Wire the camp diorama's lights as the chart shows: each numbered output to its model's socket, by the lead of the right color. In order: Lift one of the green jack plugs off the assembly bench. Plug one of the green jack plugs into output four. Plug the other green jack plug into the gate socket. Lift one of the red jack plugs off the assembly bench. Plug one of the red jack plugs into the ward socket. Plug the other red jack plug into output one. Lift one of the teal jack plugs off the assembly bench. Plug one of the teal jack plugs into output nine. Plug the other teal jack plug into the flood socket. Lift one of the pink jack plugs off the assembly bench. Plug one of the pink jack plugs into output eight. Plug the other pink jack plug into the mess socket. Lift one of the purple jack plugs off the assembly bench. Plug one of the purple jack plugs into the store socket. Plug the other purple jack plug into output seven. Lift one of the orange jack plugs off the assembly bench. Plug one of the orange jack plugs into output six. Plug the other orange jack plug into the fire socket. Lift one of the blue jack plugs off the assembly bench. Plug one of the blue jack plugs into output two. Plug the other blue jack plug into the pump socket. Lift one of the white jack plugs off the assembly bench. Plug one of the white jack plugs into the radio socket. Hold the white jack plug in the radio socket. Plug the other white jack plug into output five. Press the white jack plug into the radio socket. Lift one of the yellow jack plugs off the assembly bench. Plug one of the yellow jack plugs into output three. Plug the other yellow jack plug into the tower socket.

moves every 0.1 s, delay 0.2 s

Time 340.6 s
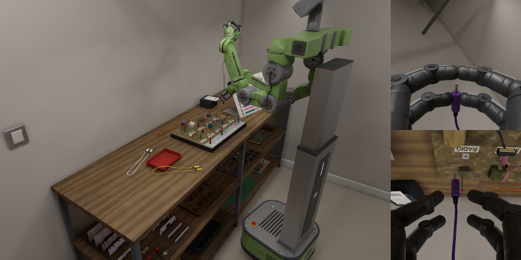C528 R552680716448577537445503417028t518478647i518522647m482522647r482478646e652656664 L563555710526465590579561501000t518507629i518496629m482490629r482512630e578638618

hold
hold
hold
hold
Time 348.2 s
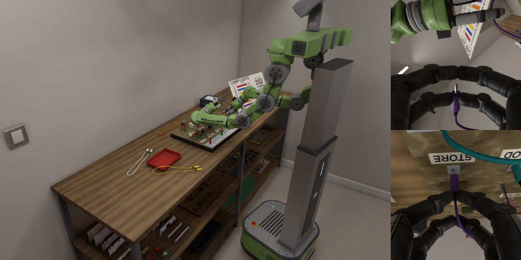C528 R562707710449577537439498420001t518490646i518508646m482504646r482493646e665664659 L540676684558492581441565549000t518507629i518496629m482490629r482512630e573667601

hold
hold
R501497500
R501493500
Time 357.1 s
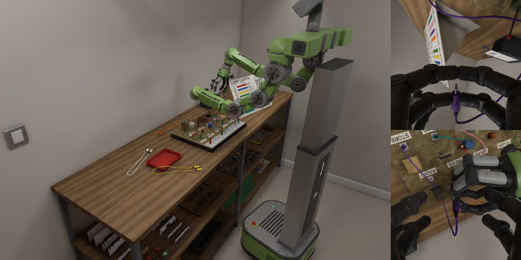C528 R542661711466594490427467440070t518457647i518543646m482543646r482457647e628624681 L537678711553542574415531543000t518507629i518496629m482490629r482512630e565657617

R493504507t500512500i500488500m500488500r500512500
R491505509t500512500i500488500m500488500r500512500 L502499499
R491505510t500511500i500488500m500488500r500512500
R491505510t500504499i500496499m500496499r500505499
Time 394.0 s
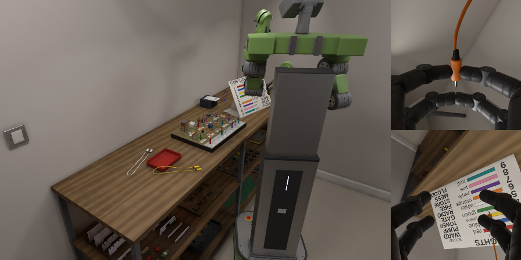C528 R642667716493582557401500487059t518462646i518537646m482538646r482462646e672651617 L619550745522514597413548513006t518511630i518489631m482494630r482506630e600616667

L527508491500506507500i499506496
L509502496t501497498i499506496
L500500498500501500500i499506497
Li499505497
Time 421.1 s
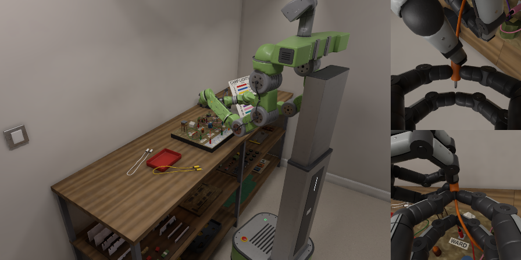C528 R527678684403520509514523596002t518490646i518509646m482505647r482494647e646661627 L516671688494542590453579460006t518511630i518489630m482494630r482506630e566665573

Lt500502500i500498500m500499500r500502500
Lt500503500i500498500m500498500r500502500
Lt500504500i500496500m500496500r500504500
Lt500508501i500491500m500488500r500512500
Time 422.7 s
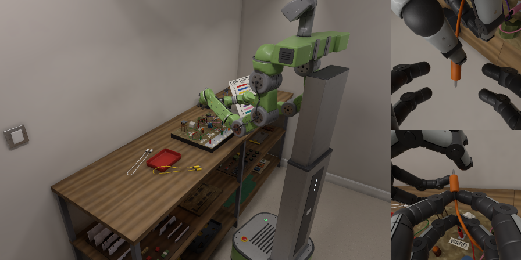C528 R527678684403520509514523596002t518490646i518509646m482505647r482494647e646661627 L516671688494542590453579460060t518538639i518462639m482462639r482538639e566665572

L500496493
L501494490
L501494487
L500491484
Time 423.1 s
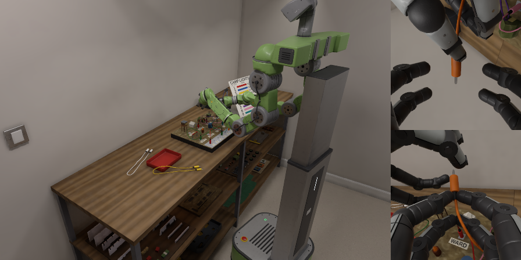C528 R527678684403520509514523596002t518490646i518509646m482505647r482494647e646661627 L516670686494542590453579460061t518538639i518462639m482462639r482538639e566665572

L501487476
R502499497503498499500 L501482470499500501500
R503499492512495497500 L499477468497500504500
R504499488519491496500 L497469471494500507500
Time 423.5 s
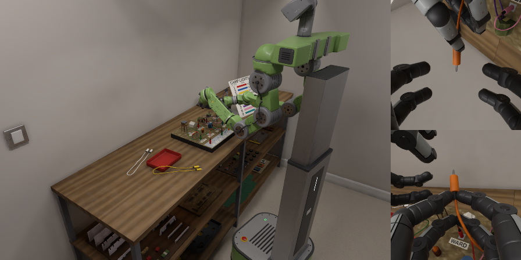C528 R527678684403520509514522597002t518490646i518509646m482505647r482494647e646661627 L516665677494543590453578460061t518538639i518462639m482462639r482538639e568666568

R504500487522489495500 L495461475490498511500
R503499488522489495500m500488494r500513494 L495456481485497514500
R503500488522490495500t500508497i500488495m500486493r500514493 L498453486482496515500
R502500489522490495500t500509496i500487494m500485492r500516492 L500452488482494514500
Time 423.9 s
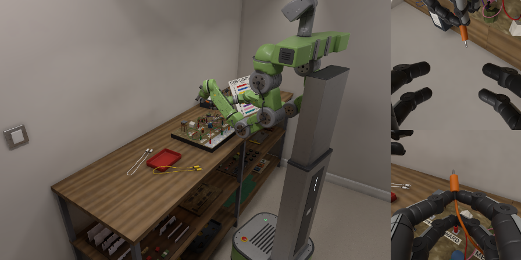C528 R529678679403525503501494600002t518490646i518509646m482505647r482494647e647662626 L515651666487551585444567451061t518539639i518462639m482462639r482538639e569663565

R501501489521489494500 L502452488482492514500
R500500489521489494500 L503451487482491515500
R500500490521489494500 L504453486482492515500
R499500491522489494500t500506498i500491497m500489495r500512495 L504456484482493515500
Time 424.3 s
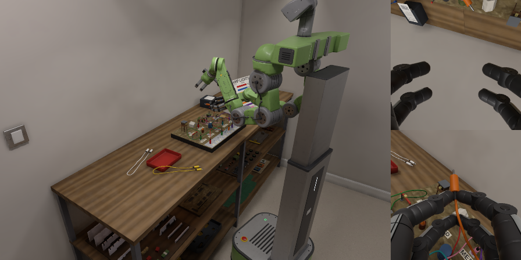C528 R529679674406533497484463592001t518491646i518508646m482505647r482494647e647662626 L514632660467566567438539431061t518539639i518462639m482462639r482538639e564651575

R497501491521489494500t500507497i500489496m500488494r500513494 L503460483482495516500
R496501491521489494500t500508497i500488495m500486493r500514493 L502468486485496513500
R495500492521489494500t500507497i500489495m500487494r500513494 L501483492491498507500
R494500493521489493500t500506497i500491496m500489495r500512495
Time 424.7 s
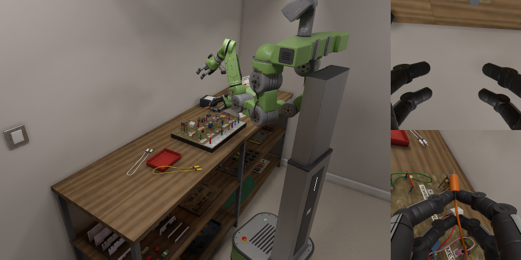C528 R528680670410542494467439572002t518490646i518508646m482505647r482494647e645662626 L514615653446571546440506420061t518539639i518462639m482462639r482538639e566637586

R493500494521489493500t500505498i500492497m500490496r500510496 L501499498
R493501493521489493500t500504499i500494498m500492497r500508497
R493501493521489492500 L501499499
R492501493521489492500t500506498i500493497m500490496r500510496
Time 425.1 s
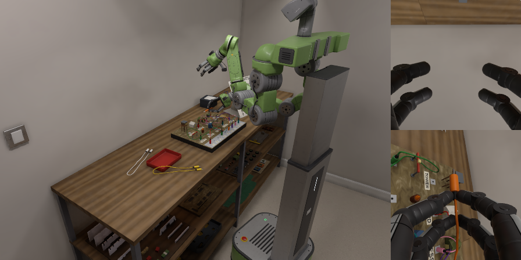C528 R525681668415553495450424542002t518490646i518508646m482506647r482494647e642661628 L514612652443571541441500419061t518539639i518462639m482462639r482538639e566633588

R492501493521489492500t500505498m500491496r500509496
R492501493520490492500t500506497i500492496m500490495r500511495
R492501493520490492500t500505498i500493497m500491496r500509496
R493502492521490491500
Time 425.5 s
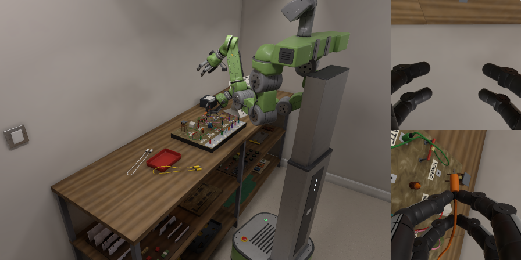C528 R522682665422563499437423508002t518490647i518508647m482506648r482494648e637659629 L514612652443571541441500419061t518539639i518462639m482462639r482538639e566633588

R494503491521489491500m500490496r500510496
R495503490520489490500t500506497i500491496m500489495r500511495
R497504491520490490500t500505498i500493497m500490496r500510496
R499505491520490490500m500491496r500509496
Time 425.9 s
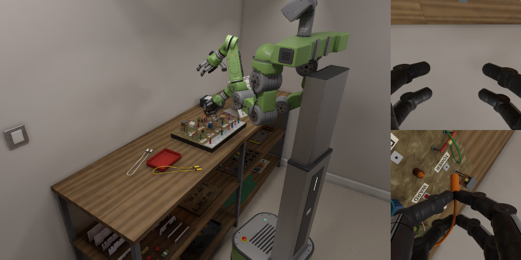C528 R519684662431571509429434475002t518490647i518508646m482506648r482494648e632658629 L514612652443571541441500419061t518539639i518462639m482462639r482538639e566633588

R501506491519489489500t500506498i500492497m500490496r500511496
R502506491519489489500t500505498i500493498m500491496r500509496
R504507492519489489500
R506508493519489488500
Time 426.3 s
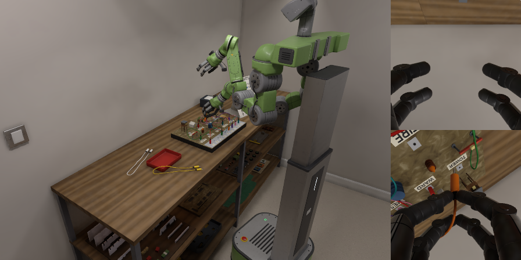C528 R519686659440577520427457447002t518490647i518508646m482506648r482494648e629657627 L514612652443571541441500419061t518539639i518462639m482462639r482538639e566633588

R507510494518489488500i500493497
R506516494515491489500
R506529495510494493500
R504534497
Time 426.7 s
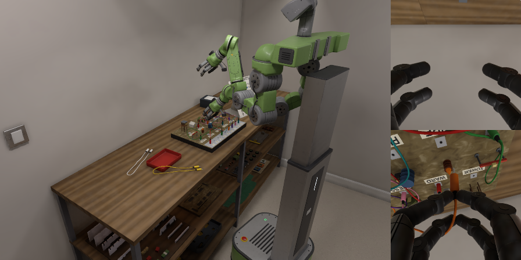C528 R521691657449580533432487428002t518490647i518508647m482506648r482494648e627658624 L514612652443571541441500419061t518539639i518462639m482462639r482538639e566633588

R503529499
R502517500500500500500
R501507500
hold
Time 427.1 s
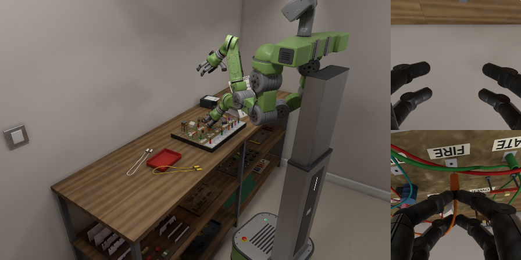C528 R522703656451580536435494425002t518490647i518508647m482506648r482494648e629661623 L514612652443571541441500419061t518539639i518462639m482462639r482538639e566633588

R501499499
hold
hold
hold
L501500499
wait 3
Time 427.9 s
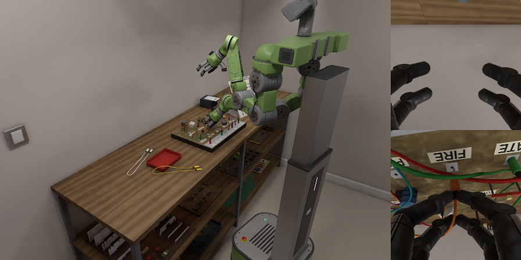C528 R522705656451580536435494425002t518490647i518508647m482506648r482494648e629661623 L514612652443571541441500419061t518539639i518462639m482462639r482538639e566633588

R502502499504498502500
R502504498507496503500
R501505500506497502500
R499505502
R498505502 L501499499
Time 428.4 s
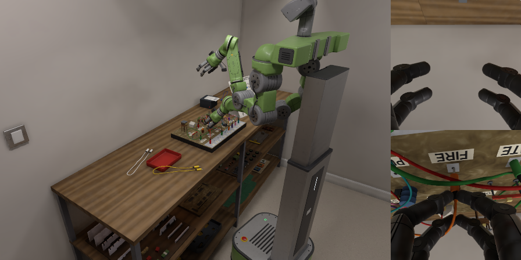C528 R522705656449577538437497423002t518490647i518508647m482506648r482494648e631663622 L514612651443571541441500419061t518539639i518462639m482462639r482538639e566633588

R500505500
R501503499
hold
Rt500506497i500491496m500489495r500511495
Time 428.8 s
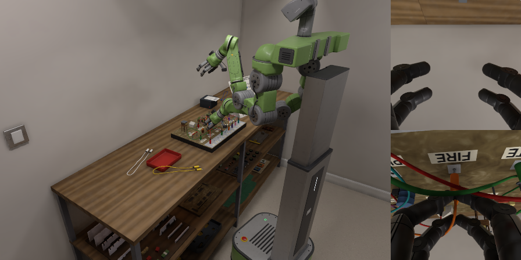C528 R522707657448576540438498422002t518490647i518508647m482506648r482494648e631663622 L514612651443571541441500419061t518539639i518462639m482462639r482538639e566633588

Rt500507497i500490496m500487494r500513494
Rt500509496i500488495m500485493r500515493
R502503498i500487494m500484492r500516492
R503505497t500510496i500486494
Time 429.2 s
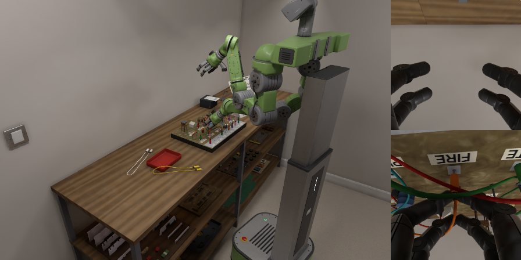C528 R522708657448576540438498422002t518490647i518508647m482506648r482494648e631663622 L514612651443571541441500419061t518539639i518462639m482462639r482538639e566633588

R503507498r500516492
R502507499m500484492
R502509500
R502510500
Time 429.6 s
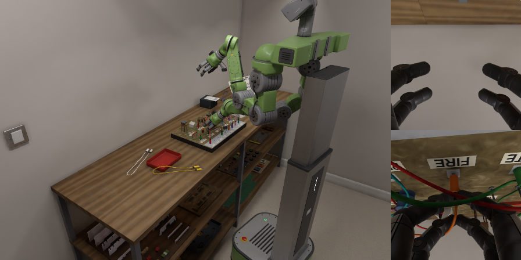C528 R522709656448575540438498422001t518491646i518508646m482506647r482495647e631664622 L514612651443571541441500419061t518539639i518462639m482462639r482538639e566633588

hold
hold
hold
hold
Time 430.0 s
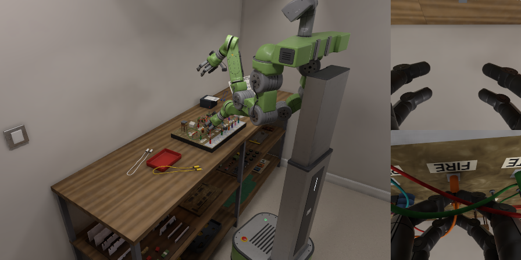C528 R522710656448575540438498422001t517491646i518508646m482506647r482495647e631664622 L514612651443571541441500419061t518539639i518462639m482462639r482538639e566633588

R502503499t501509496i500487494
R503502499t501497500i500500499m500499498r500501498
R504500499t501474502i500525502m500526502r500473502
R505497497t501460501i500543501m500545500r500455500
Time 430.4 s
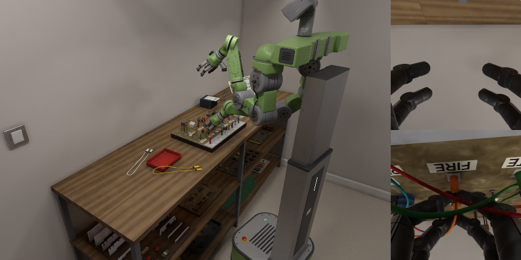C528 R522710656448575540438498422001t518491646i518508646m482506647r482495647e631664622 L514612651443571541441500419061t518539639i518462639m482462639r482538639e566633588

R506493495i500544499m500544499r500456499
R509491493t500478498i500527498
R513490491
R514488490
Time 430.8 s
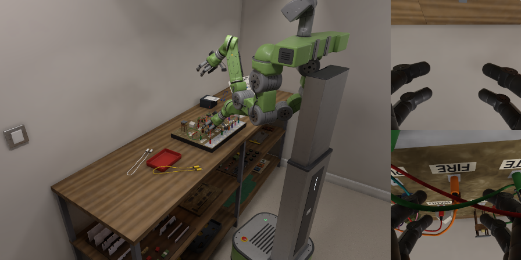C528 R524709655448576540438498422078t519453648i518547648m482546648r482455648e633664622 L514612651444571541441500419061t518539639i518462639m482462639r482538639e566633588

R514487489
R513484490
R511474492
R510464496499500500500
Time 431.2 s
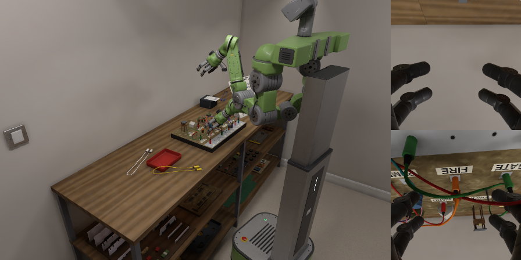C528 R530704650448576540438498422089t519447647i518553647m482553646r482447646e638664620 L514612651443571541441500419061t518539639i518462639m482462639r482538639e566633588

R513461505498500499500
R519465517496500498500
R525475528495499498500
R530486536494498497500
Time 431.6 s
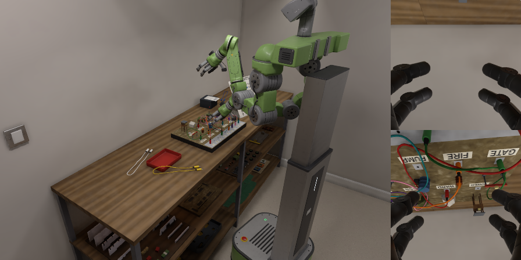C528 R535689651448577538438497422089t519447647i518553647m482553646r482447646e642661620 L514612651443571542441500419061t518539639i518462639m482462639r482538639e566633588

R535490536495498496500
R539489532498498496500
R542488528502499494500
R542486527504501493500
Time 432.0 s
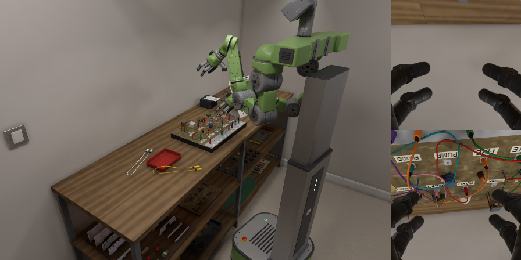C528 R549683665451582530440493420089t519447647i518553647m482553646r482447646e647659622 L514612652444571542441500419061t518539639i518462639m482462639r482538639e566633588

R538482528504501497500
R533481529504500501500
R520488519
R507495507
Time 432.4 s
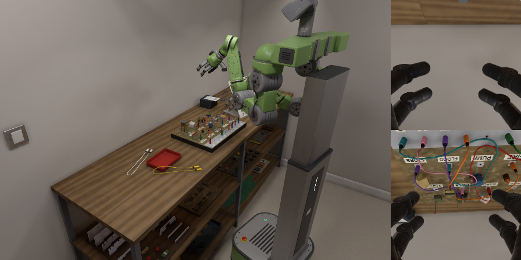C528 R564677676455583533440499420089t519447647i518553647m482553646r482447646e653657620 L514612651443571542441500419061t518539639i518462639m482462639r482538639e566633588

hold
hold
hold
hold
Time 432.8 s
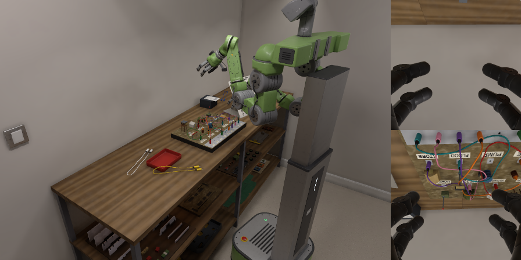C528 R569674681454582535440500420089t519447647i518553647m482553646r482447646e654656619 L514612652443571541441500419061t518539639i518462639m482462639r482538639e566633588

hold
R501500498
hold
hold
